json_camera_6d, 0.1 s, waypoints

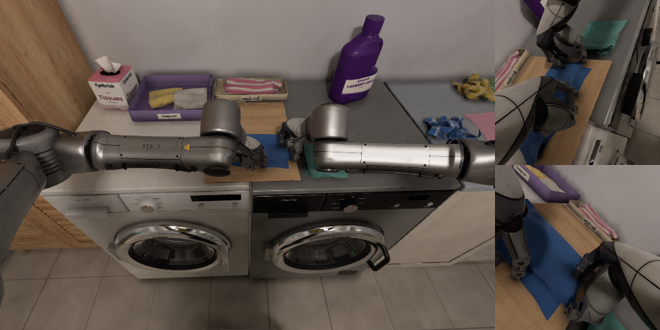R 126 -44 739, -2 61 79, -29 -76 58, 44, tips 14 20 133, 25 81 136, 7 80 135, -11 81 131. L -2 28 668, -11 76 63, -55 48 -68, 0, tips 27 -85 102, 31 -119 131, 5 -44 70, -11 -41 63. Base. Head 0 49. Camera 552, 0 -66 -75
{"right": {"position": [0.126, -0.044, 0.739], "rotation": [-0.956, 0.218, -0.195, -0.292, -0.762, 0.578], "gripper": 0.044, "thumb": [0.014, 0.020, 0.133], "index": [0.025, 0.081, 0.136], "middle": [0.007, 0.080, 0.135], "ring": [-0.011, 0.081, 0.131]}, "left": {"position": [-0.002, 0.028, 0.668], "rotation": [0.825, 0.430, -0.368, -0.554, 0.481, -0.679], "gripper": 0.000, "thumb": [0.027, -0.085, 0.102], "index": [0.031, -0.119, 0.131], "middle": [0.005, -0.044, 0.070], "ring": [-0.011, -0.041, 0.063]}, "base": [0.000, 0.000, 0.000], "head": [0.000, 0.851]}

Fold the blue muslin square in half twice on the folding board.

{"right": {"position": [0.126, -0.042, 0.741], "rotation": [-0.955, 0.220, -0.201, -0.296, -0.766, 0.571], "gripper": 0.044, "thumb": [0.014, 0.021, 0.133], "index": [0.025, 0.080, 0.135], "middle": [0.007, 0.080, 0.135], "ring": [-0.011, 0.080, 0.131]}, "left": {"position": [-0.002, 0.028, 0.668], "rotation": [0.828, 0.424, -0.367, -0.549, 0.482, -0.683], "gripper": 0.000, "thumb": [0.027, -0.086, 0.103], "index": [0.031, -0.119, 0.130], "middle": [0.006, -0.043, 0.069], "ring": [-0.011, -0.041, 0.063]}, "base": [0.000, 0.000, 0.000], "head": [0.006, 0.858]}
